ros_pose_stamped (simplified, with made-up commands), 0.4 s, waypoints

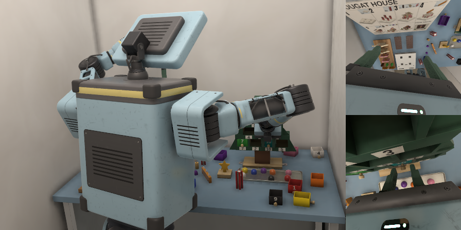R 592 -232 122, 50 16 -85, 30 -95 0, 34. L 480 297 414, 0 0 -100, 0 -100 0, 110. Base. Camera -937 -793 765, 78 55 -28, 55 -83 -8
right_pose: {position: {x: 0.5918, y: -0.2319, z: 0.1221}, orientation: {x: -0.950, y: -0.147, z: -0.270, w: 0.042}}
right_gripper: {position: 0.0337}
left_pose: {position: {x: 0.4804, y: 0.2968, z: 0.4135}, orientation: {x: 1.000, y: 0.001, z: 0.000, w: 0.000}}
left_gripper: {position: 0.1100}
base: {forward: 0.0000, left: 0.0000, turn_left: 0.000}

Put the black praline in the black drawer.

right_pose: {position: {x: 0.4935, y: -0.2763, z: 0.0680}, orientation: {x: -0.988, y: -0.147, z: -0.037, w: 0.004}}
right_gripper: {position: 0.0364}
left_pose: {position: {x: 0.4799, y: 0.2965, z: 0.4136}, orientation: {x: 1.000, y: 0.001, z: 0.000, w: 0.000}}
base: {forward: 0.0002, left: 0.0000, turn_left: 0.000}
